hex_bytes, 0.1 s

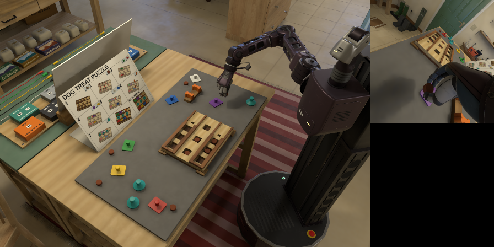R 201 1041 1180, 1 100 1, -55 1 -84, 18, tips 13 23 104, 20 54 105, 5 54 105, -8 34 48, -18 34 43. Base. Camera 1120, 0 73 68, 100 0 0

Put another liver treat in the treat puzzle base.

81C92880B800800800F48800800800800800800800800800800800800800800800800800800
